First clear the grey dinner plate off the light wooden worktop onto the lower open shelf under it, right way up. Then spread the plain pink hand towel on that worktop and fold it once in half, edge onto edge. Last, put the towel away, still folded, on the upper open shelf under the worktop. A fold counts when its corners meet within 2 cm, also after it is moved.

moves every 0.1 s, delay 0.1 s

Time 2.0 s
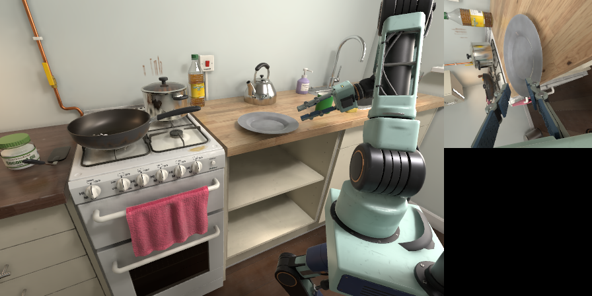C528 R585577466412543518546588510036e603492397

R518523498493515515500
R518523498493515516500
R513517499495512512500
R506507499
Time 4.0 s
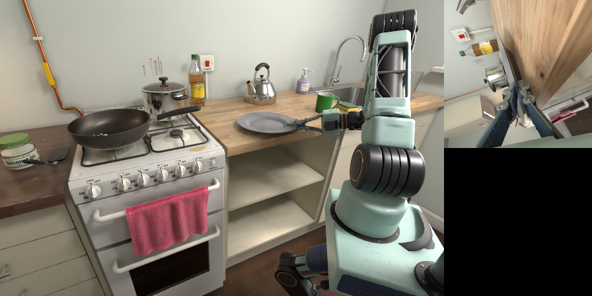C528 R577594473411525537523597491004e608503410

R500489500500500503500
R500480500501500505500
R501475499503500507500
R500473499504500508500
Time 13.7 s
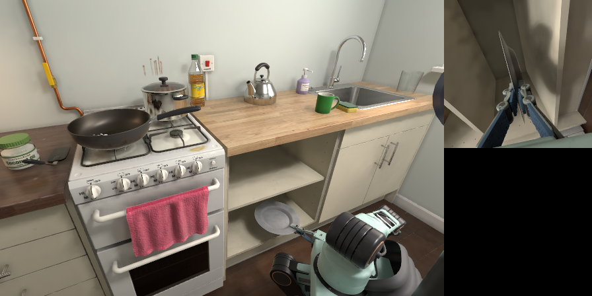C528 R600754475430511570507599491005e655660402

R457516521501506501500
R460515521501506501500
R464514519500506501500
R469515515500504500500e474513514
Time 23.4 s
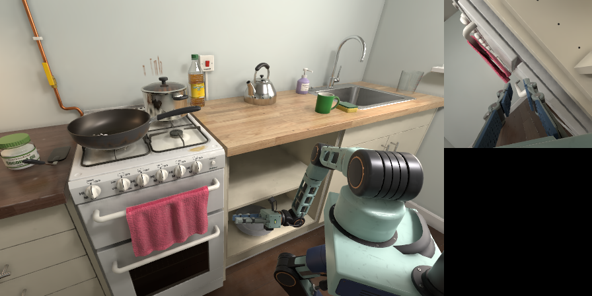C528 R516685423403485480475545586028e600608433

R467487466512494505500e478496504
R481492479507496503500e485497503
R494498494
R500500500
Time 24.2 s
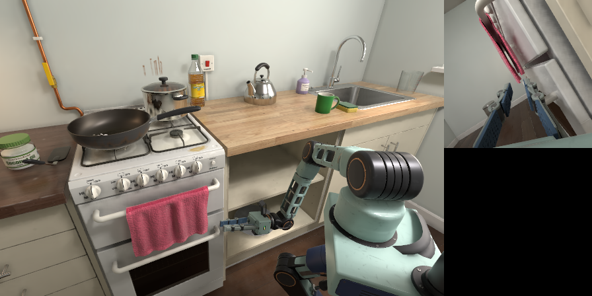C528 R504680411406483471467531589028e592607435

R473496488
R475496488
R477496490
R480497493
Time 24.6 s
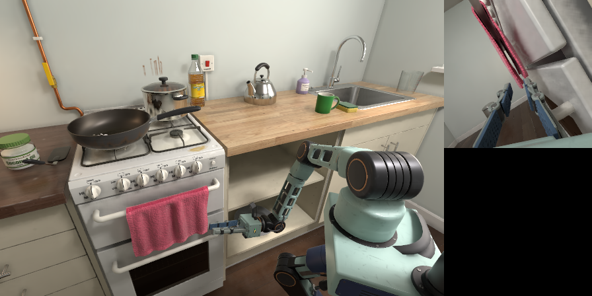C528 R493679405406483471467531589028e587607435

R481496493
R483497494
R489498497
hold
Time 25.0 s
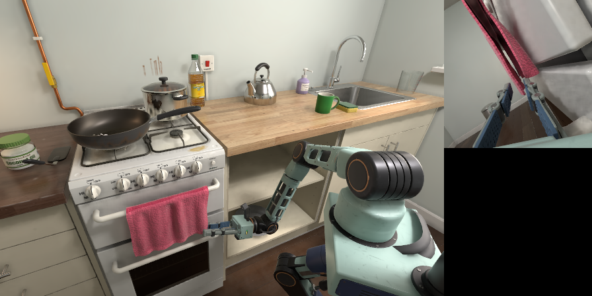C528 R485677402406483471467531589028e583607434

hold
R500500500500500500486
hold
hold
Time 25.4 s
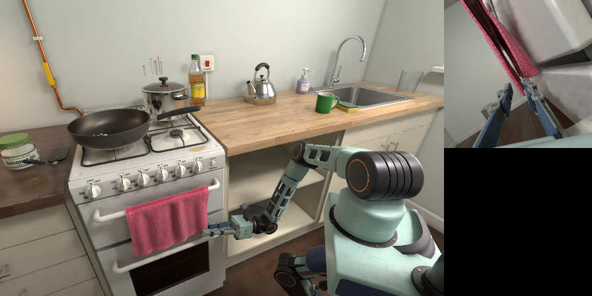C528 R485677402406483471467531589023e582607434

hold
hold
hold
hold
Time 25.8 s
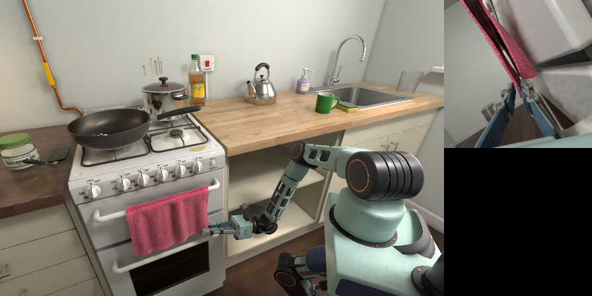C528 R485677402406483471467531589014e582607434

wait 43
R500500500500500500493
R500500500500500500493
R500500500500500500493
hold
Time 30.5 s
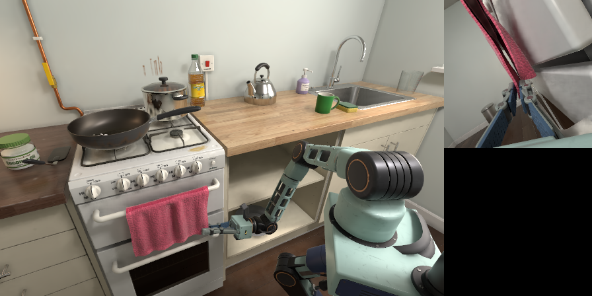C528 R485677402406483471467531589004e582607434

R500500500500500500495
hold
hold
hold
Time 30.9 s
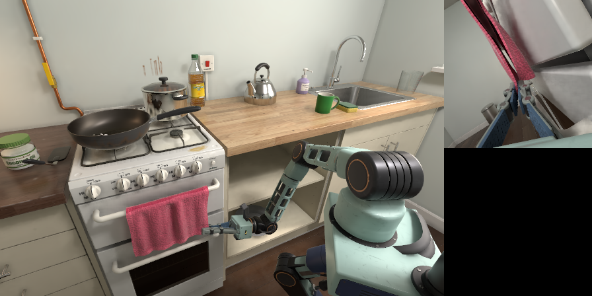C528 R485677402406483471467531589003e582607434

hold
hold
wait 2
R506487497497499493500
R513473494493498486500e507447518
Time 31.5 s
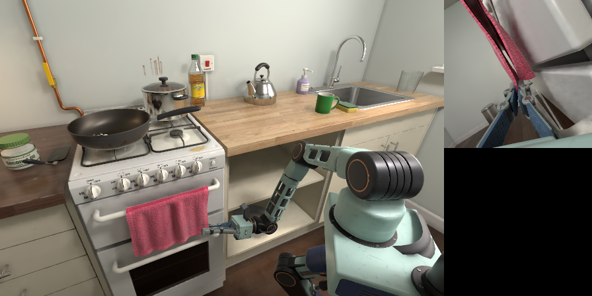C528 R485677402406483471467531589003e582607434

R516468492492497484500
R514469492491496484500
R509467492491496485500
R504463491492496485500
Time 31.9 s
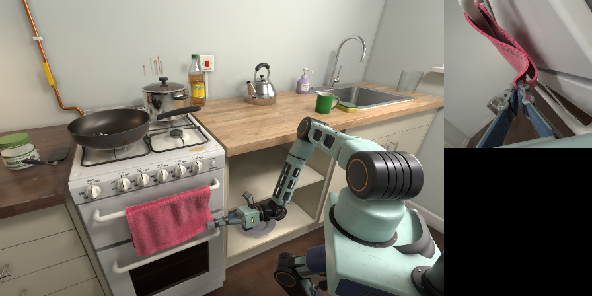C528 R491665399405502469473547584003e585582441

R497459490492496484500
R491456490492497484500
R486453490491498484500
R485452490491499484500
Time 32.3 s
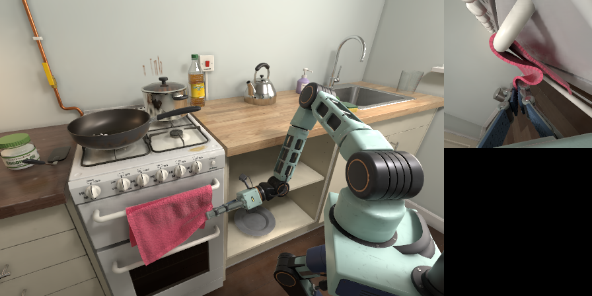C528 R490647396409521463484562576003e581550438

R485451491491500485500
R486450493490501485500
R488449496489503485500
R490450498489506485500
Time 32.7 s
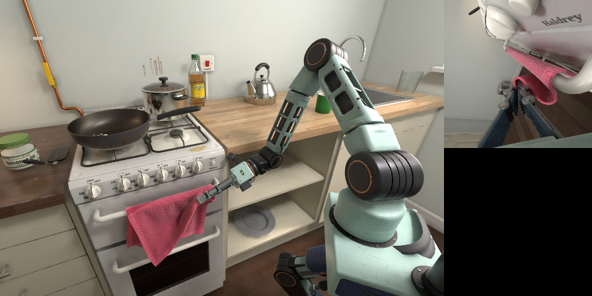C528 R484625392416537460501574567003e575516421

R491449500488508485500
R492449500487509485500
R492449501486510485500
R492449501486510486500
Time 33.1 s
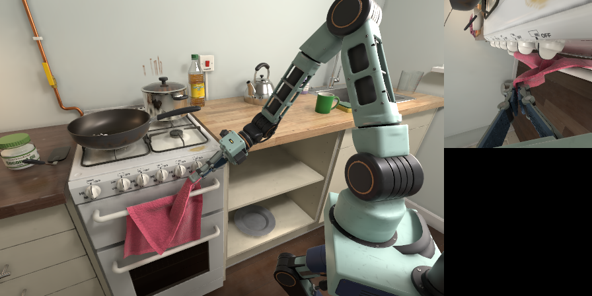C528 R480602392422550462526581552003e576493393

R494449502486510485500
R496450503487510485500
R499452505487511486500
R503453507486512487500
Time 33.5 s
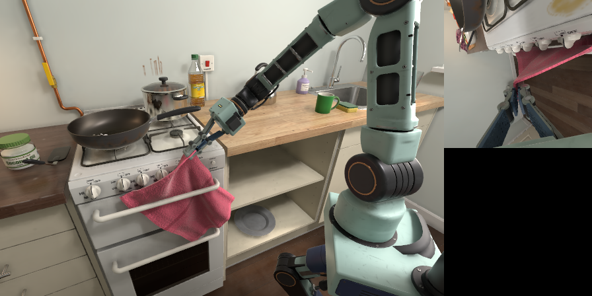C528 R477579393429559462551580531003e579485371

R508455509486513488500
R511457510486513488500
R516458512485513489500
R520460515485514490500
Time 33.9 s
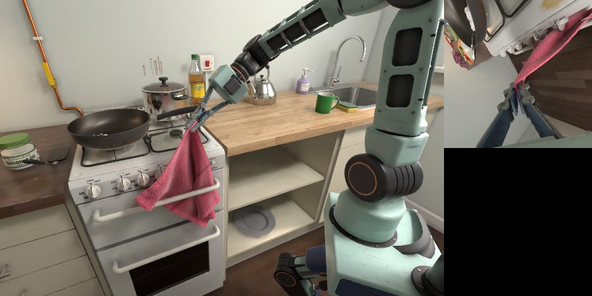C528 R480558397434565463569572505003e582483361

R524462517485515490500
R528465518486515491500
R532466520486516491500
R535467521486516492500
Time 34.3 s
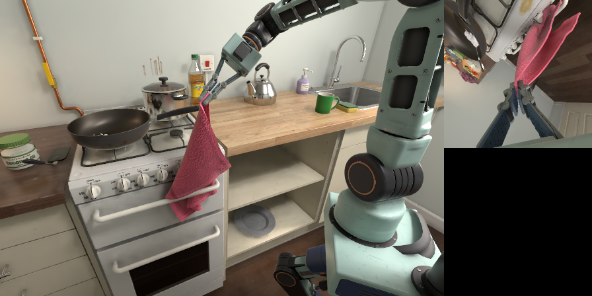C528 R490541404436567463576559474003e584482357

R536470522486516492500
R537473522486515493500
R538477522487514493500
R538481522489513494500
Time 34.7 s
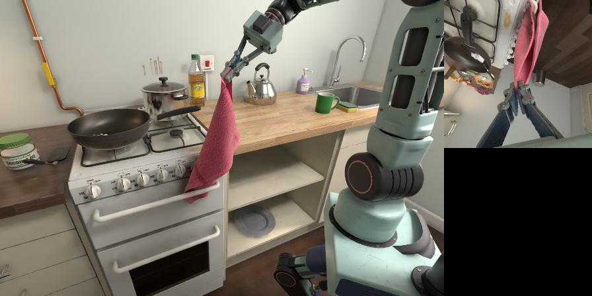C528 R506528413435567465573542446003e586482356

R539486522490513495500
R540491522490512495500
R541497522491510496500
R542502521493508496500
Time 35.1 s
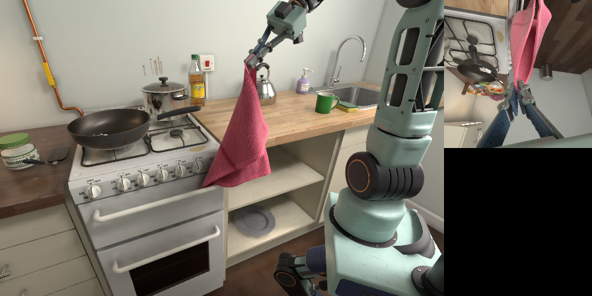C528 R524521423434567467563526427003e587482360

R544506521494508497500
R544510521495507498500
R544515521495506499500
R545518521496505499500
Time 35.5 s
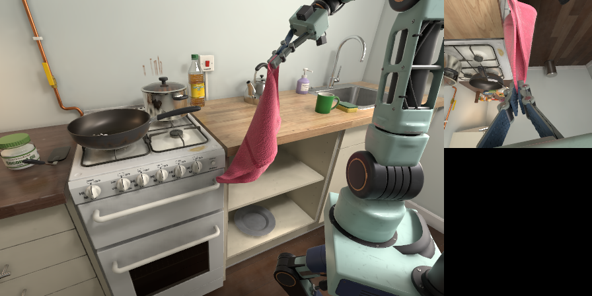C528 R543524433433567469555517418002e589483367

R545518520497505499500e513505521
R545518520497506498500e516506522
R546519521496506498500
R544518521496505499500
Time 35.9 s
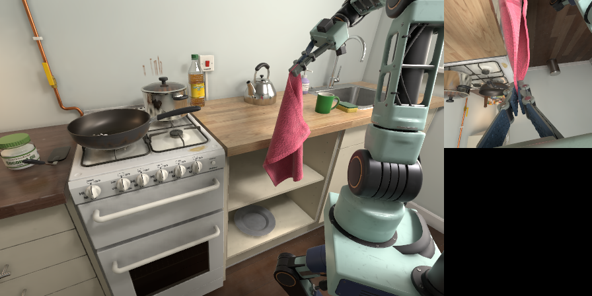C528 R563532442431566471548511413002e594486376

R545519521497505499500
R543517519497505499500
R526511511
hold
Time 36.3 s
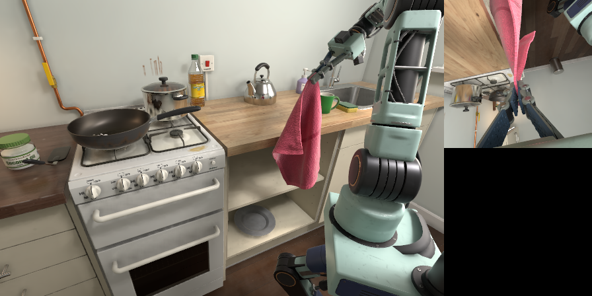C528 R583540451430565472541506409002e601491388

hold
R499499500
hold
R500500500499501500500
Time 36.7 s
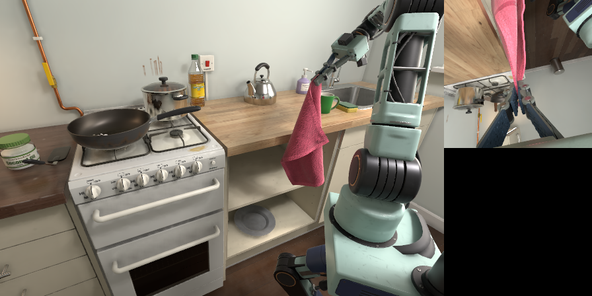C528 R585541452430566472541505409002e602491389

hold
hold
hold
hold
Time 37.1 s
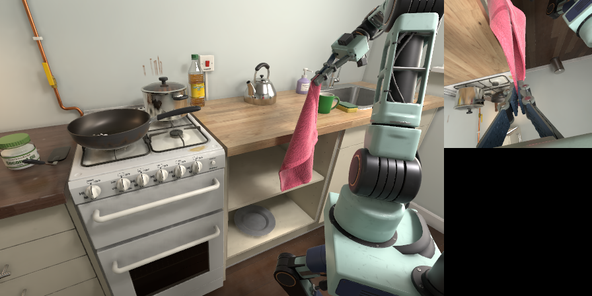C528 R585541452430566472540505409002e602491389

hold
hold
hold
hold
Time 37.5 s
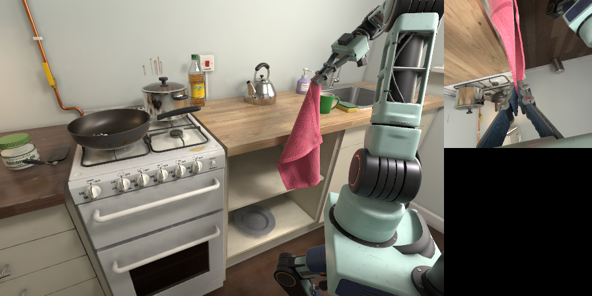C528 R585541452430566472540505409002e602491389

hold
hold
hold
hold
